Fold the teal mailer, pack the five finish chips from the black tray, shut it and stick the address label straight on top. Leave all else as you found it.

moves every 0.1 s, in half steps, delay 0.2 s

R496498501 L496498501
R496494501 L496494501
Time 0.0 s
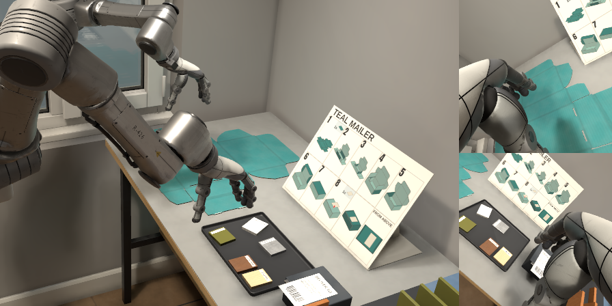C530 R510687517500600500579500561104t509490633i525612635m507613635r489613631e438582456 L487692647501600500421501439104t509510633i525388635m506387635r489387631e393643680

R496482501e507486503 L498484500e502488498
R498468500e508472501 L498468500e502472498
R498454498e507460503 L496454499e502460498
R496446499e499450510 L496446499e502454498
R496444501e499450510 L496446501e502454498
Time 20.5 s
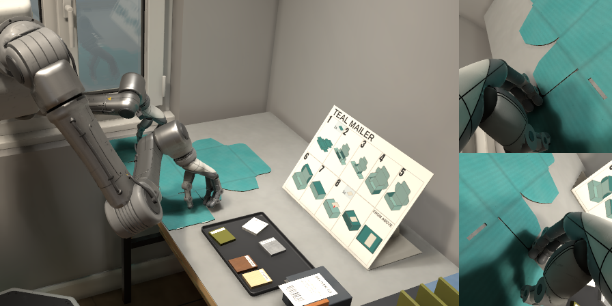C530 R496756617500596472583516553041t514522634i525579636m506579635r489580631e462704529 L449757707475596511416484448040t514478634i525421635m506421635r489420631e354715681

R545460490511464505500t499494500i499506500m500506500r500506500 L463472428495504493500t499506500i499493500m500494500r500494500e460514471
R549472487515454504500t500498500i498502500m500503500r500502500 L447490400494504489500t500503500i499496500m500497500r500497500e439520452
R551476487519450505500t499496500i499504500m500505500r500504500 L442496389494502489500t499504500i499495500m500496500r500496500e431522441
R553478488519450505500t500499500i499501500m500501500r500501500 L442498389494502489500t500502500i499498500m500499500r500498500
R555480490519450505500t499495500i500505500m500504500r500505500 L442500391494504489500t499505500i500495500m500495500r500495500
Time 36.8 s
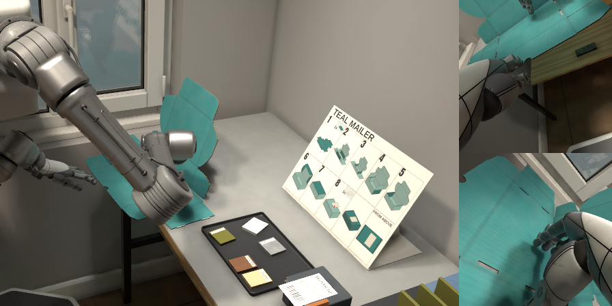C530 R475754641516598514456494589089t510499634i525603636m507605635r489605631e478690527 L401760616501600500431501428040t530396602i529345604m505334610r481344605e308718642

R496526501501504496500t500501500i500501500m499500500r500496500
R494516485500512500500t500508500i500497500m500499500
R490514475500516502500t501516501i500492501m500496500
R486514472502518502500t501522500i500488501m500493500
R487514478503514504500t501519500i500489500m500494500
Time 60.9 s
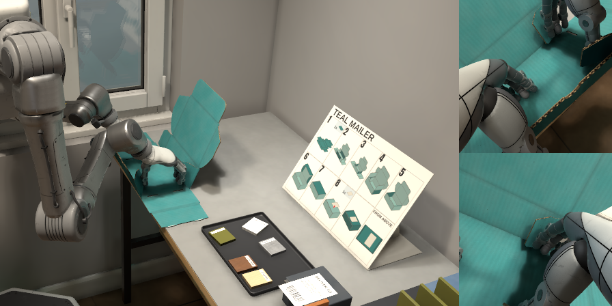C530 R468753644498598520594495535083t511502633i525600636m506600636r489601631e421722542 L440757666496599488403494478096t509505634i525392636m507393635r489392631e332716682

R516502471501504504500
R529502445501510506500 Lm499491502
R533502435501510504500i500501500
R531500437501508504500e507492449
R530500441t500501501i499500500
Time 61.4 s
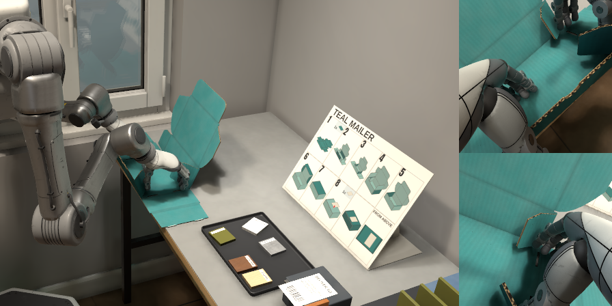C530 R474754633496598521595498530084t510500633i526601636m506600636r489601631e421721535 L440757666496599488403494478096t509505634i525392636m506393635r489392631e332716682

R529500449 Lm499491502
R518500469t500501500
R507500489
Lm499490502
hold
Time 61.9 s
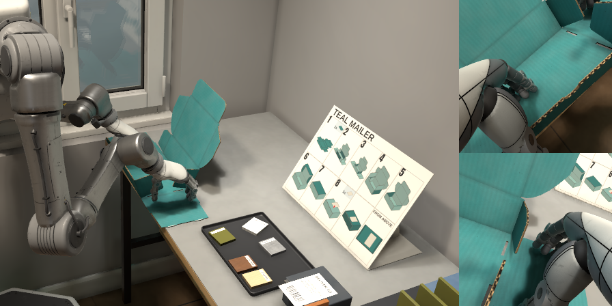C530 R478753624495598521596498529083t511501634i525601636m506600636r489601631e422719526 L440757666496599488403494478096t509505634i525392636m506393635r489392631e332716682

hold
R502500502
R504500501
hold
hold
Lm499489501
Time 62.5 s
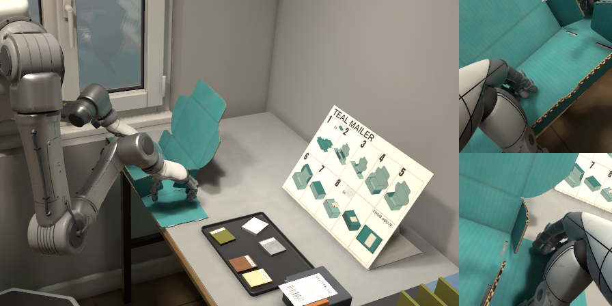C530 R478753624495598521596498528083t511501634i525601636m506600636r489601631e423719526 L440757666496599488403494478096t509505634i525392636m506393635r489392631e332716682

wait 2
R489492477504520483500t500502500r500498500
R475482455509540466500t500507501i500498501m500499500r500497500
R465478442512550458500t500502500i500499500r500499500e365498485
R465482442512550458500t500502500i500497500m500496500r500497500e393490483 Lm500488501
R465492442515550462500r500498500e414484478
R463500441521550463500i500501500m500500499e445482471
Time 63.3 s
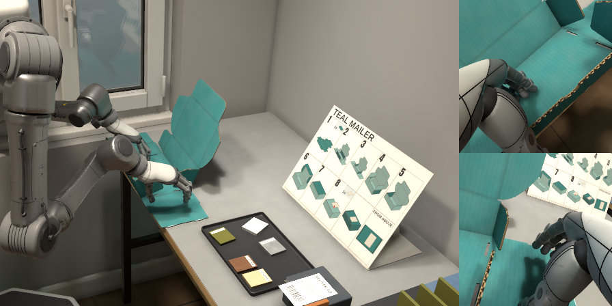C530 R474749615524594525597475501078t511505634i525600636m506600636r489599631e399718523 L440757666496599488403494478097t509505634i525392636m506392635r489392631e332716682

R461514437529548465500t500506500i500499500m500499500e457480468
R461528437536544469500t500501500i500500499e456482474 Lm499490502
R467542442538540472500t500501500i500501500m500499500e462488489
R479552454535534477500t500497500i500499500
R507554481526522482500
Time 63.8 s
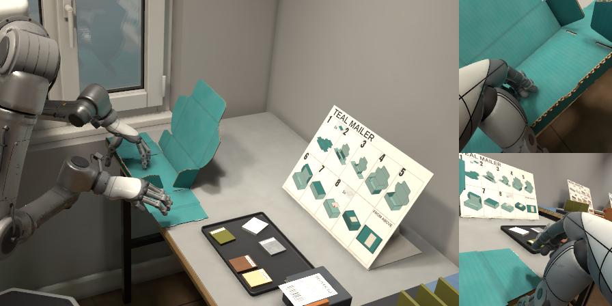C530 R465752598564572527573454449074t512507634i525598635m506597635r489597631e386714517 L440757666496599488403494478097t509505634i525392636m507392635r489392631e332716682

R531552506514510488500
R548532521
R548510523
R531486516500500502500
R513468508t500502500i500499500m500498500r500499500 Lm499490501
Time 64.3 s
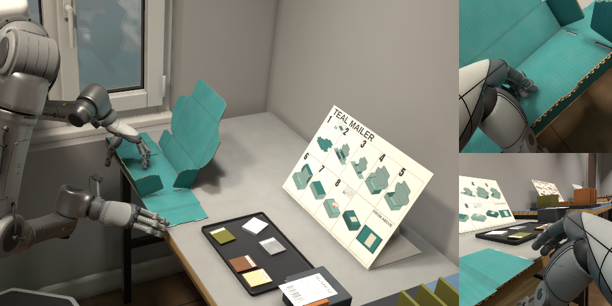C530 R471761597574561529563455436075t511506634i525597636m506597635r489597631e392717523 L440757666496599488403494478096t509505634i525392636m506393635r489392631e332716682

R513456508503502508500i501500500m500499500r500498500e502500498
R520448513506506513500t500508500i500497500m500498500r500495500e518504501
R521446521513508518500t501518499i500491500m500495500r500496500e525506508
R518446530519508521500t501520499i499489500m500494500r500496500e532508512
R513450536526508529500t502526496i499485499m500490499r500497500e539510521 Lm500494502
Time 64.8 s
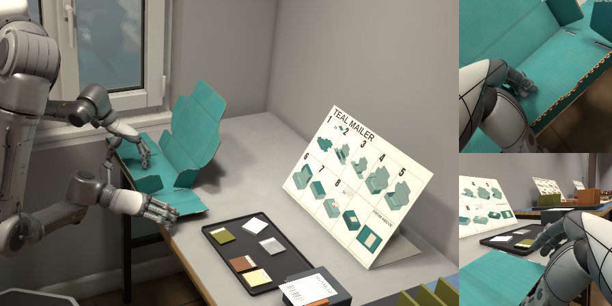C530 R475751600570565529564461433071t512508634i525595636m506595635r488594631e394718524 L440757666496599488403494478098t509505634i525392636m506390635r489392631e332716682

R510454543529508534500t501520497i499487499m500490499r500495500e547514530
R509462549529508534500t498489501i501502500m500498500e554514537 Lm499497503
R508468553527506533500i501505501m500500501r500496500e539512549 Lm499499503
R504474558525506531500t496477502i501507500m500502501e515512561 Lm499502503
R500478557524506527500t498486500e499510565 Lm499504503
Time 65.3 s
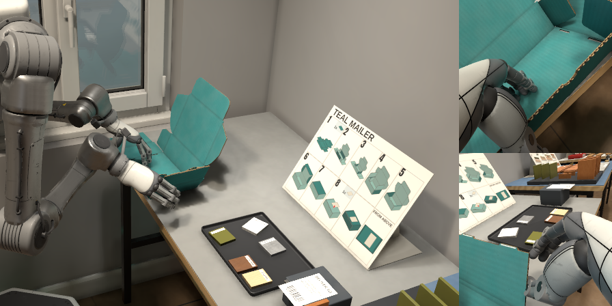C530 R477740611554573542565496424041t515526633i524582635m506585635r489588631e405721531 L440757666496599488403494478100t509505634i525392636m507385635r489392631e332716682

R499488536515504518500 Lm499506503
R498496514505502507500t499496500 Lm499507503
Rt500499500 Lm498508503
Rt500502500 Lm498510503
R502500500t500503500 Lm498511503
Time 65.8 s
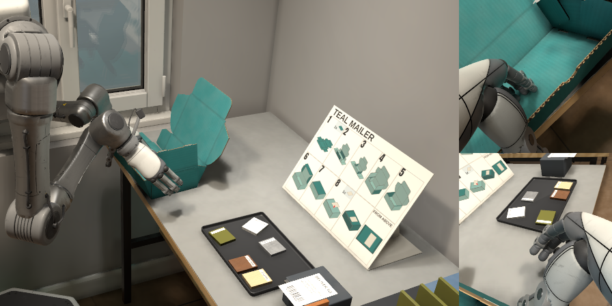C530 R477736620543574551561517423061t512508634i525586635m506586635r489586631e405722540 L440757666497599488403494478100t510505634i525392636m507386635r489392631e332716682

Rt501504500 Lm498512503
Rt501504500 Lm498513503
Rt501504500 Lm498514504
Lm498515504
Rt500502500 Lm499516504
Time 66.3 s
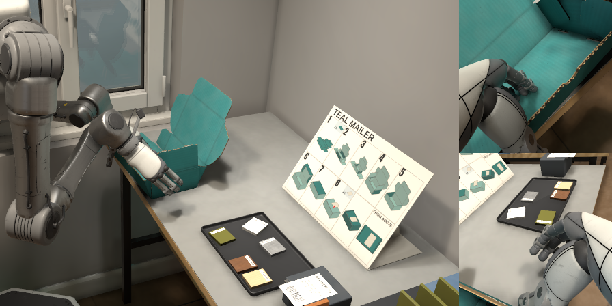C530 R477736620543574551561517423056t512513634i525586635m506586635r489586631e405722540 L441757666497599488402494479099t510505634i525392636m507387634r489392631e332716682

Rt500502500 Lm499517503
R503502504500496500500t500499500i500502500m500502500r500502500 Lm499518503
R522508513500474502500t499494500i500505501m500505500r500505500e550496467
R542516524499450506500t499497500i500501500m500501500r500502500e590490439 Lm498519503
R552520527499436508500t499494500i500503500m500503500r500503500e605480430 Lm498520503
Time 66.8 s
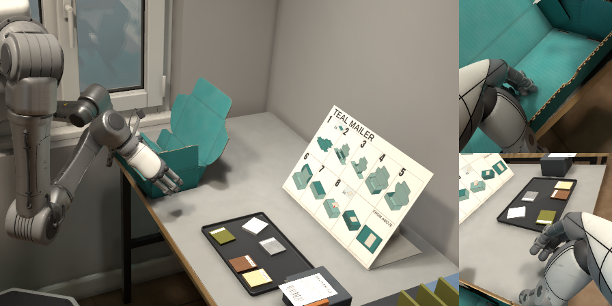C530 R479737621539574554567517427056t513515634i525588635m506588635r488588631e409722538 L441757666497599488402494479099t510505634i525392636m507388635r489392631e332716682

R553520529501434510500i500501500m500501500r500501500e608472434 Lm498521503
R549518531501434510500t499492499i500505500m500505500r500505500e613462439 Lm498521503
R547518534503434508500t499495499i500501500m500501500r500501500e615452445 L488528498t500499500i500501500m499512502r500502500
R542516536510432503500t499493499i500503500m500504500r500504500e610446448 L492528499t501496500i500505500m500509501r500505500
R534514540518432499500m500502500r500502500e605442455 L496530499t501494500i500506500r500506500
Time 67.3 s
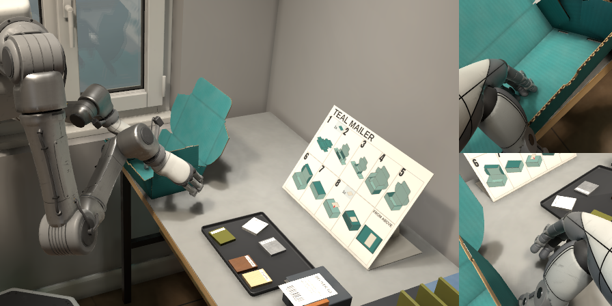C530 R490743630498576565594524476068t512508634i525592635m506592635r488593631e437714522 L441757666497599488402494479098t510505634i525393636m506389635r489393631e332716683

R524512541522432499500t499493500i500505500m500506500r500505500e606434467 L500528500t501492500i500508500m500511502r500506500
R516510542520432501500t498491500i500508500m500508500r500507500 L502528500t501496500i500504500r500506500
R506508542515430506500t498488499i500510500m500510500r500510500 L502528502t500502500i500506500m500512503r500506500
R497504537507434509500t499495500i500502500m500501500r500502500 L502530502i500505500m500513503r500507500
R496500517501456508500t499496500i500501500m500501500r500502500 L504530501i500506500m500515503r500508500
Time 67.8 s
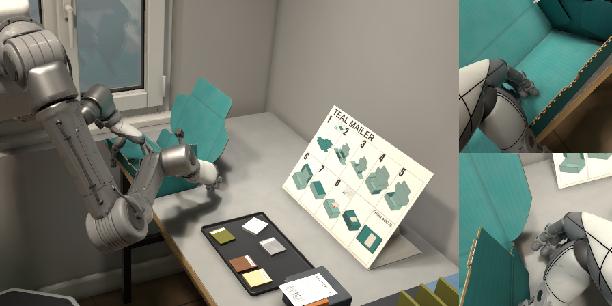C530 R494746640460566564591524533083t510500633i525599636m506599635r488599632e468695517 L443757666496599488403493478083t511498634i525402636m507395633r489401631e335716683

R496498499497482507500t500503501i499500500m500498500r500499500 L502530502i500504500m500514503
R489498492497494507500t500506501i500498500r500498500 Li500504500m500511503r500505500
R487498492495496507500t501515502i500493501m500496500r500494500 L490530497t500488501i500504500m500501502
R487500494495496507500t501524501i499486501m500493500 Lt501476501i499509499m499504502
R490500497495498511500t501531499i499482500m500491499 Lt502467499i499515498m499507502
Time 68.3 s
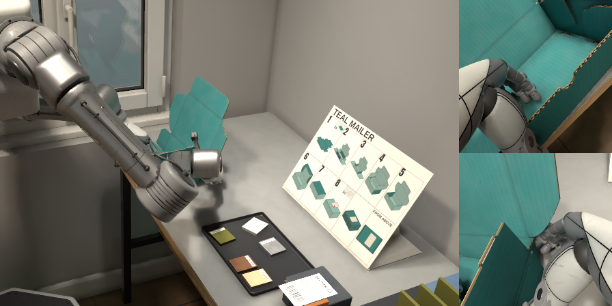C530 R492746642440561551577529556087t510498634i525602635m506601635r488601632e483680520 L446757667495599488403493479076t510502634i525413635m507406633r489411631e338716683

R492496499494506529500t500525498i499485500 Lt500475498
R496488503493518549500t500516497i499487499m500494499r500499500e539454521 Lt501476494i499519497m500516501r500503500
R495484509492528556500t498505499i499493500m500497500r500501500e524470515 Lt501482496i500509499r500506501
R488484514493536551500t498496499i499496499m500495500r500496500e494508499 Lt500489497i500502500m500514502r500510501
R478490515496542529500t497484500i500504500m500500501r500498500e444566476 Lt500493499i501495502m499507503r500513501
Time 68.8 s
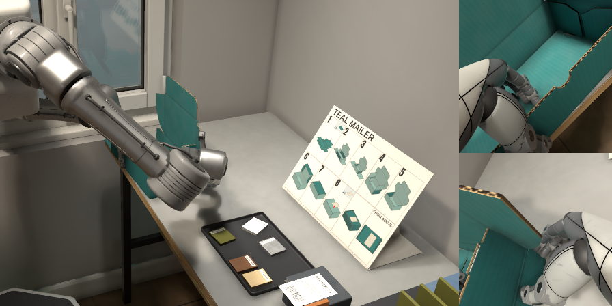C530 R491744641429544555570554547049t514525634i525588636m507593634r488596632e490672522 L446758667495599489403493479043t513483634i524434632m507413632r489412630e338716683

R473496520497546508500t497479500i500508500m500505501r500501500e400612466 Lt500496500i501493502m500499503r500512501
R471502520501548490500t498489500i500499500m500499501r500496500e367638477 Lt499499500i501494502m500496503
R471510522506546471500t499492500i500500499m500501501r500499500e334648496 Lt500499500i500494501
R475516520509538462500t499493500i500501500m500504501r500502500 Lt499500500
R482514515506524475500t499493500i500505500m501507501r500505500 Lm501494503
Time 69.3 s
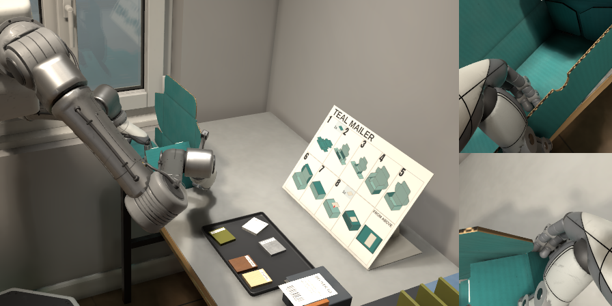C530 R488743643449540576578559521070t511507634i525593636m506592635r488593632e465697516 L445758667493599489403491478043t513486634i524430634m506422632r488421630e338716684

Rm501507501 Lt500501500i501494502
R495508509502502498500t500499500m501504501
Rt500504501i500499500m501500500r500499500
Rt501511501i499495500m500497500r500501500
R497502505501502496500t501511501i499496500r500496500 Li501493501
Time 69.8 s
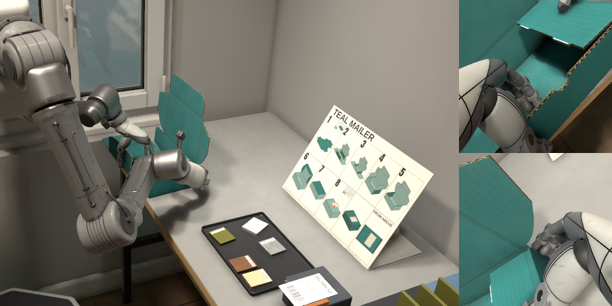C530 R487744645466544583588546511084t510498633i525597635m507599636r488597632e451706518 L445758667493599488403491478045t512488634i524430634m506423632r489422630e339715684

R499500504496504488500t500508501i500499500m499499500r500498500
R499498504489510481500t500504500i500503500m500501500r500502500
R500494498475524477500t500498500i500508500m500506500r500510500
R497490492462536477500t500501500i500505500m500503500r500506500
R492488489455544482500t500499501i500505500m500504500r500506500e454540575 Lt500501500
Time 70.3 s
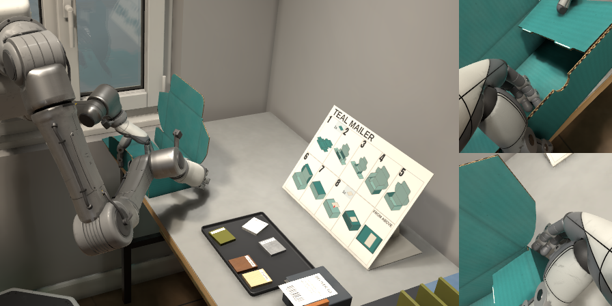C530 R487744645477554581592538501085t510499633i525599635m506600636r488599632e445711521 L445758667493599489403491478046t512488634i524429634m506423632r489422630e339715684

R488490488450548487500t500503501i501500500m500499500r500500499
R484492490447548495500t501504501i500499500
R481496495448546501500t500503500r500499500
R478500499462542505500t501505500i500496500m500496500r500497500
R476504501479536505500t501506500i500494500m500494500r500494500e477508576
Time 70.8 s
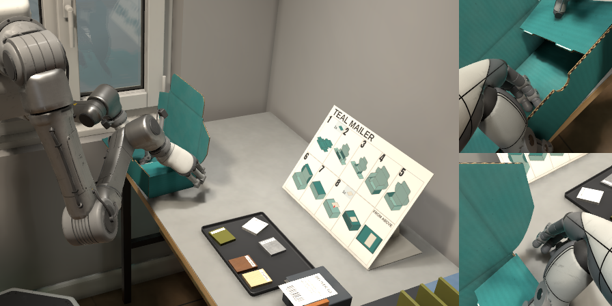C530 R485742641509585553585521452087t510499634i525601635m506602636r488602631e437719545 L445758667493599489403491478047t512489634i524429634m506423632r489422630e339715684

R478510501495530505500t501508500i500495500m500491500r500492500e474506544
R480512503507524503500t502510500i500495500m500495500
R482516503512520502500t502511500i500493500m500494500r500493500
R484516504516518502500t502512501i500491500m500494500r500494500
R486520502516516500500t500500501i500489500m500491500r500492500
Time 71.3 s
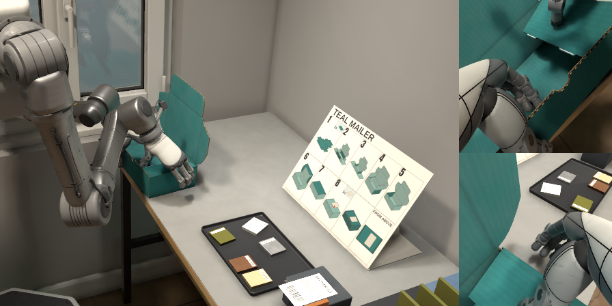C530 R480744641516587547569524432068t512509634i525593635m506593636r489593631e429721556 L445758667493599489403491478047t512489634i525429634m506423632r489422630e339715683

R488522502512514500500t499497500i500489500m500490500r500491500
R494528501502508500500i500489500m500489500r500489500
R500530498492502499500i500495500m500489500r500489500
R503528495490498499500i500495500m500489500r500489500
R503520492490498499500i500494500m500494500r500490500
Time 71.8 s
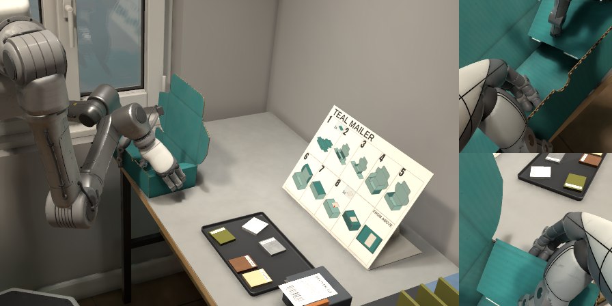C530 R478749642520584551563529428053t512508634i525577636m506578636r489579631e423722556 L445758667493599489403491478047t512489634i525428634m506423632r489422630e339715683

R503512492492500499500i500490500r500489500e510498499
R501506492492500499500i500494500m500501500r500495500
Ri500494500r500495500
R499500496i500494500r500495500
Rr500495500
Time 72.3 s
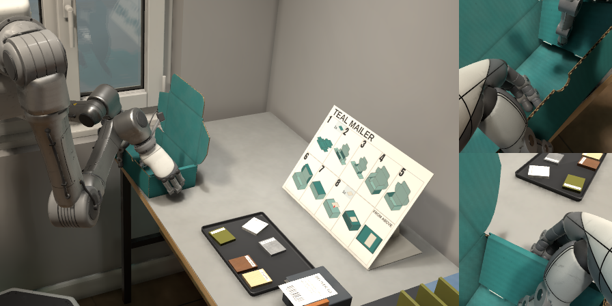C530 R478752640520587545564524427047t511507634i525568636m506573636r489566631e425721556 L445758667493599489403491478047t512489634i525428634m506423632r489422630e339715683

Rt501510500i499496499m500497499r500499500
Rt502523499i499492497m500494498r500499499
Rt503533496i498486494m500491497
Rt502531494i498483493m500492497r500495498
Rt501524494i497478492m500489498r500493497
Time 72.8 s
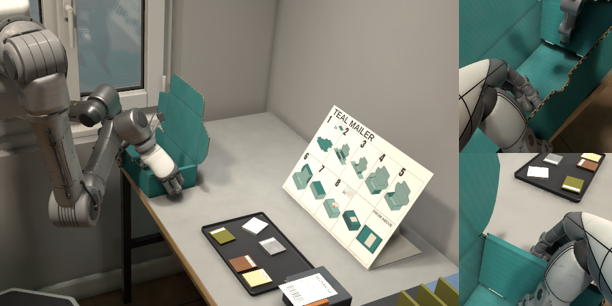C530 R478753640520587545564524427028t514522634i525564635m506567634r489563631e425721555 L445758667493599489403491478047t512489634i525429634m506423632r489422630e339715683

Rt499515496i496474491m500490499r500497499
Rt497512497i495474490r500497499
Rt497513496i494473489m499492498
Rt497513496i495473488m499492498r500500501
Rt496513495 Le501514465
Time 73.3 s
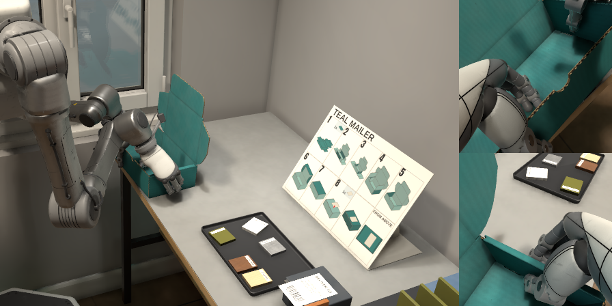C530 R479753639520587545563523426006t516536632i524558636m506558634r489558629e425721555 L445758667493599489403491478047t512489634i524429634m506423632r489422630e339715683

Rt496514495i495476489m500493497r500500501 Le500526429
Rt495514495i494479490r500498499 Le503530409
Rt495514495i494477489 Le508524404
Rt495514495i494476488 Le509516422
Rt494514495i493478490
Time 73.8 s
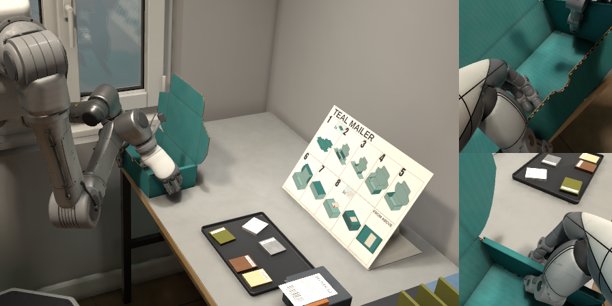C530 R479753638520587544563523426006t516535632i527557636m506557634r489557630e425722555 L445758667493599488403491478047t512489634i524428634m506423632r488423630e339721667

Rt494514495i494477489
Rt493514495m500493496
Rt493513495
Rt492513495i494475487
Rt492513495i495474487 L487528492491498509500i500493502r500501501
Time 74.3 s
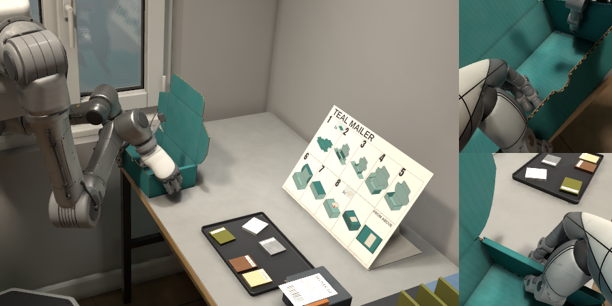C530 R479753638521587544563523426006t516535632i524557636m507557634r489557629e425721555 L445758667493599489403491478047t512489634i524428634m506423632r488423630e339721663

Rt491513495i495477489 L480530489490496514500i500488502m500490503r500495501e498500500
Rt491513495i495480490 L476530485488494514500t501496500i500486502m500492503r500492501e497500507
Rt491513495i495478489 L476524485490492512500t500499500i501483501m501490502r500488501e493500509
Rt490513496i494477489 L478518487492492511500t500498500i502487501m501494503r501493501e493498511
Rt490513496i495475488 L482512488493492509500t500502500i502484501m501493503r501491501e497498510
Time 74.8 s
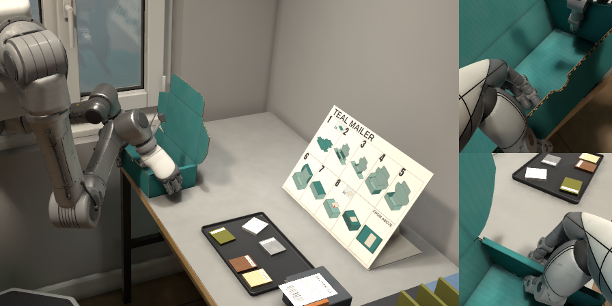C530 R479753638521587544563523426006t516534632i524557636m507557634r489557629e425722555 L443757666491599486404487473055t512487634i524419635m506414633r488413630e338721664

Rt489513495i494476488m499493496 L486504490493492507500t500501500i502489501m501496504r501496501e499498508
Rt490514495i494478489 L489496493493492507500t499504500i501486500m501492504r501492501
Rt490515494 L493474505492496503500t500501500i501492499m501494503r501497500
Rt491521494i494478490m499492498 L499438522489502495500t499504500i500497500m502489502r500497500
Rt491523493i494481491m499494499 L507414537490508489500i499503500m500496499r499500500
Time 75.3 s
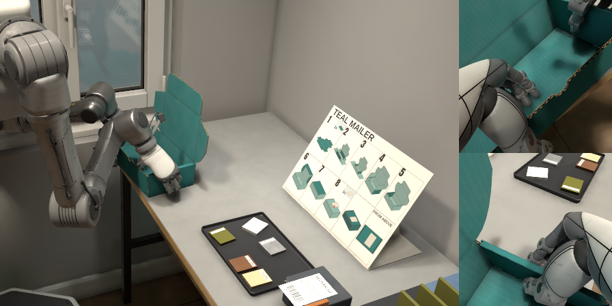C530 R478753640520587545563523426006t515531632i524552635m506553632r489557629e425722556 L441753666490598481406485468069t512490634i526402635m507406637r489405632e337721665

Rt491524493 L514410538492514487500t499506500i499500501m500496499r499497500
Rt492527491i495484492m500494498 L520432529498524488500t499505500i499500500m499500499
Rt492528491i494485493 L528464512507532491500t499507499i500496500m500497499r500495500
Rt492524493i496489495 L533488501515538494500t500499500i500499500m500500499r500501500
Rt492526491 L534498495517540493500t500492500i500503500m500502499
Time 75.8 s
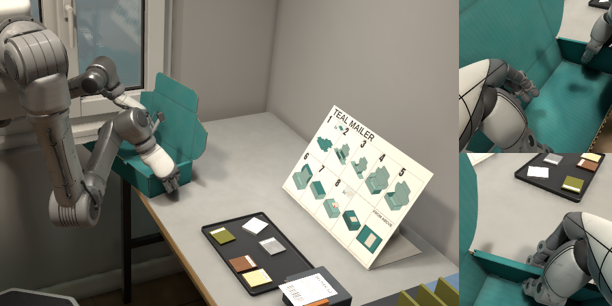C530 R478752640520587545564523427005t515530633i525549634m507552634r489557629e425722556 L447737673496598482401494488081t511498634i525401636m507401636r488401632e342718678

Rt492527491i496486493m499492496 L534500495519540493500t500498500i500501500m500501500r500501500
Rt492528490i499481490 L533500493519540491500t500498500i500503500m500504500r500502500
R496504501491500491500t491528490i499482490 L532500495517540492500t500497500i500505500m500506500r500505500
R494510503474500473500t493521494i498491496m499495497r500501501 L532498495517540492500t501492500i500509500m500510500r500509500
R491516505467502456500t493521494i498492497m499495497e512496531 L532500497517540493500t502490500i500511500m500511500r500511500
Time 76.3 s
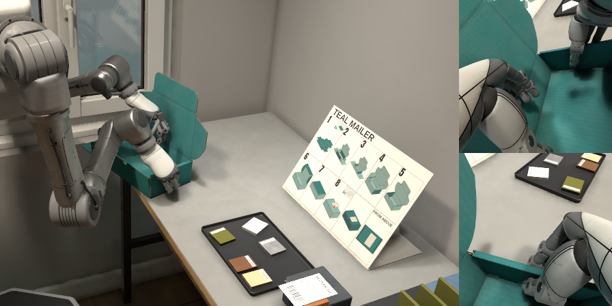C530 R478752640524588541565517426004t515530633i524548634m507551634r489557629e425721556 L456737673499600500403499524069t512492634i525406636m507407635r489406632e349712689

R490522503474502445500t492524492i498490495m499494496e511498521 L532500497517540493500t502489500i500511500m500511500r500511500
R494520499495502464500t503527491i497485493m499494498r500499500e502500500 L526500498513530494500t500497500i500502500m500501500r500504500
R501510494519500507500t503528490m499494497r500498499e494504475 L514500498t501487498i500507499m500503499r500503500
R507506491536498539500t503527490e490504459 L506500497502504498500t502477496i499513498m500507499
R511500490542496551500t503527490m499493496e489504453 Lt502471493i499517497m500510498
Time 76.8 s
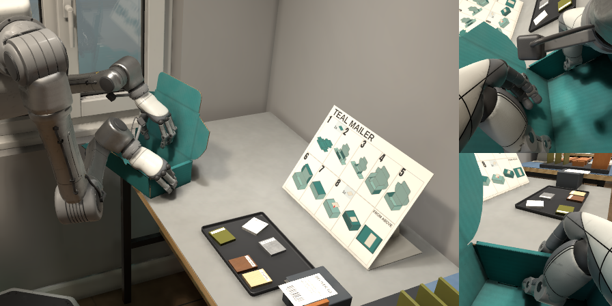C530 R478754640545583534564496424004t515531633i524550634m507552634r489557630e426721558 L462737673505599511412499548049t513481634i525416636m507416635r489419631e356707697

R507496493534496540500t503528490i495486493e491502463 Lt501480495i499512498m500509499
R503494495519498520500t503529490 Lt497516503i501492501m500497501
R498496500492498497500t503526492i496489495m500493497 Lr499499500
R495502505462500477500t503521494i497491496m500495498r500501501 Li501489502
R491506507452502460500t503522493i497490495e522494555 L498498500r500499500
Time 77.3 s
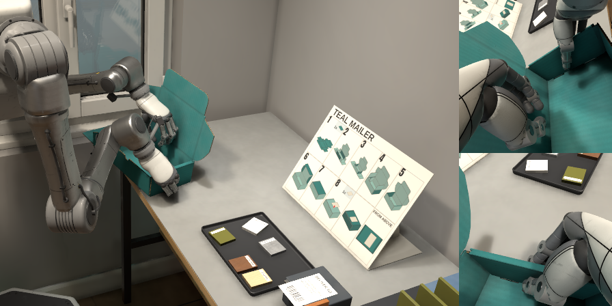C530 R478754640523583551563527427004t515530634i524549634m506552634r489556629e424722552 L462737673505599511412499548032t515471633i525424635m507422635r489420631e356707697

R491510505462502445500t503525492i497488495m499494497e518494542
R492514503477500451500t504527490i498485493m499493496r500499500e509496523
R496514499490500473500t503527490i497483492r500498499
Rt503527491i494483492
Rt503526491
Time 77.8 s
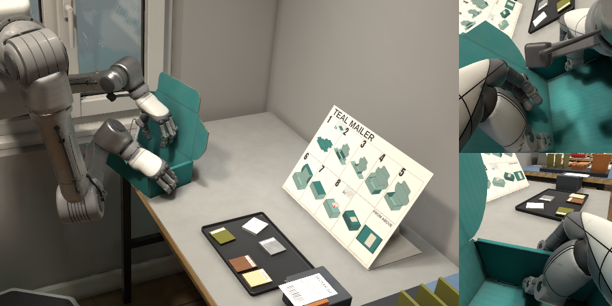C530 R477754640554580528563484424003t516532633i525552635m506552634r489556630e427721561 L462737673505599511412499548042t514478634i525420635m507420635r489419631e356707697

Rt503526491
Rt503526491
Rt503526491
Rt503526491i495482491
Rt503526491
Rt502526491 L500498498
Rt502526491 Lr500501500
Rt503526491
Rt503526491
Rt503526491i494481491 Lr500499500
Rt503526491 L501498494t500499500i500502500m500501500r500502500
Rt503526491 L509492479501508496500t501496500i500505500m500504500r500505500
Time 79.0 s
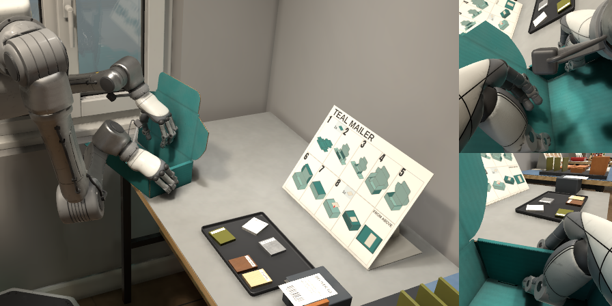C530 R477754640554580528563484424003t516533633i525552635m506552634r489555630e427721561 L462737673505599511412499548043t514479634i525420635m507420635r489419631e356707697

Rt503526491 L521486461503514493500t501494500i500506500m500506500
Rt503526491 L531486445505518491500t501492500i500505500r500505500
Rt503526491 L540490438505516491500t500497500i500505500m500504500r500505500
Rt503526491 L549502432503512493500t500497500i500505500m500504500r500505500
Rt503526491 L555512430t500498500m500504500
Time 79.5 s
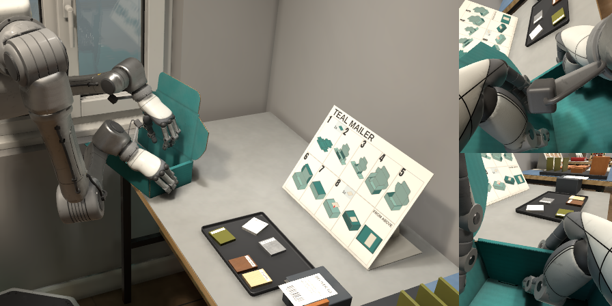C530 R477754640554580528563484424003t516533633i524552635m506552634r489555629e427721561 L470735661513598513419503558028t515472634i525428635m507426635r489427631e362707695

Rt503526491 L559516429t500497500m500503500
Rt503526491 L555520434t500499500i500502500m499500500e561490473
Rt503526491m500493497 L542526452t500493499i499505499m500502500e545488488
Rt502526491 L524532470t500499500i500499500m500501500
Rt502526491 L508536487t500497500i500501500
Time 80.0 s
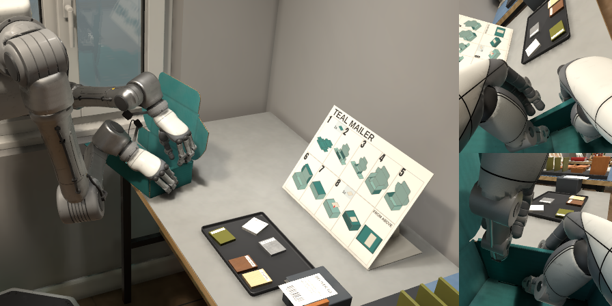C530 R477754640554580528563484424003t516533633i524552635m506552634r489555630e427721561 L483741645513598514420502559019t516467634i524433635m506430635r489430631e377706686

Rt502526491 L499534494t500502501i500497501e496500503
Rt502526491 L498522498i500499500e497496510
Rt502526491 Lt500498500
Rt502526491i496482492
Rt502526491 L498496502t501497499
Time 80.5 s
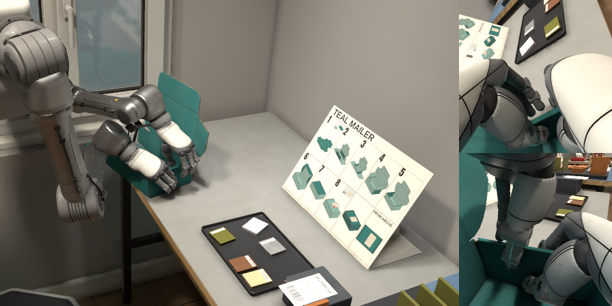C530 R477754640554580528563484424003t516533633i524552635m506552635r489555629e427721561 L483746644514598513420503559023t515470635i525431635m507431635r489430631e377706686

Rt502526491 L495472507t501496499
Rt502526491 L488444516
Rt502526491 L464440544
Rt502526491 L439450567t500501500i500499500m500499500
Rt502526491 L423458580500496502500t500502500
Rt502526491 L418462578498490502500t499503500i500498500m500498500r500498500
